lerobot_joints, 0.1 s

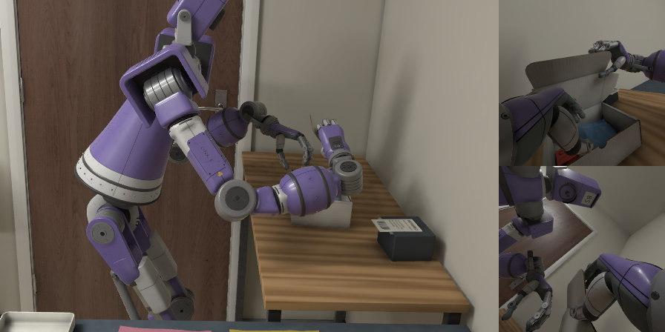R joints 53 24 -21 82 136 -79 -90, 462 -31 240, -2 94 -34, -23 33 92, 42, tips 15 18 125, 21 75 125, 4 75 125, -12 76 121. L joints 12 20 -4 139 38 -64 14, 402 82 133, 23 -51 -83, -90 22 -38, 42, tips 15 -18 124, 21 -75 125, 4 -75 126, -13 -76 122. Torso joints 475. Base. Camera 222 -1705 748, 2 94 -33, 100 0 6
{"right_j1.pos": 52.6, "right_j2.pos": 24.1, "right_j3.pos": -21.0, "right_j4.pos": 81.8, "right_j5.pos": 136.1, "right_j6.pos": -79.3, "right_j7.pos": -89.7, "right_grip.pos": 44, "right_thumb_x.pos": 15.0, "right_thumb_y.pos": 17.9, "right_thumb_z.pos": 124.7, "right_index_x.pos": 20.7, "right_index_y.pos": 75.2, "right_index_z.pos": 125.2, "right_middle_x.pos": 4.0, "right_middle_y.pos": 75.1, "right_middle_z.pos": 125.4, "right_ring_x.pos": -12.4, "right_ring_y.pos": 75.7, "right_ring_z.pos": 121.4, "left_j1.pos": 12.2, "left_j2.pos": 19.9, "left_j3.pos": -4.0, "left_j4.pos": 139.2, "left_j5.pos": 38.5, "left_j6.pos": -63.8, "left_j7.pos": 13.7, "left_grip.pos": 44, "left_thumb_x.pos": 14.8, "left_thumb_y.pos": -18.3, "left_thumb_z.pos": 124.3, "left_index_x.pos": 21.0, "left_index_y.pos": -75.4, "left_index_z.pos": 125.2, "left_middle_x.pos": 3.8, "left_middle_y.pos": -74.9, "left_middle_z.pos": 125.5, "left_ring_x.pos": -12.7, "left_ring_y.pos": -75.7, "left_ring_z.pos": 121.5, "t1.pos": 475.2, "forward.pos": 0.0, "left.pos": 0.0, "turn_left.pos": 0.0}

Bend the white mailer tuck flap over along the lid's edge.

{"right_j1.pos": 52.7, "right_j2.pos": 24.1, "right_j3.pos": -21.0, "right_j4.pos": 81.8, "right_j5.pos": 136.1, "right_j6.pos": -79.4, "right_j7.pos": -89.8, "right_grip.pos": 42, "right_thumb_x.pos": 14.2, "right_thumb_y.pos": 18.7, "right_thumb_z.pos": 124.1, "right_index_x.pos": 20.9, "right_index_y.pos": 73.6, "right_index_z.pos": 125.1, "right_middle_x.pos": 4.1, "right_middle_y.pos": 75.2, "right_middle_z.pos": 125.2, "right_ring_x.pos": -12.4, "right_ring_y.pos": 75.6, "right_ring_z.pos": 121.4, "left_j1.pos": 16.3, "left_j2.pos": 14.1, "left_j3.pos": -9.7, "left_j4.pos": 139.8, "left_j5.pos": 25.5, "left_j6.pos": -73.7, "left_j7.pos": 21.6, "left_grip.pos": 44, "left_thumb_x.pos": 14.9, "left_thumb_y.pos": -18.2, "left_thumb_z.pos": 124.2, "left_index_x.pos": 21.0, "left_index_y.pos": -75.4, "left_index_z.pos": 125.2, "left_middle_x.pos": 3.8, "left_middle_y.pos": -75.1, "left_middle_z.pos": 126.0, "left_ring_x.pos": -12.7, "left_ring_y.pos": -75.5, "left_ring_z.pos": 121.5, "t1.pos": 475.2, "forward.pos": -0.1, "left.pos": 0.1, "turn_left.pos": 0.0}
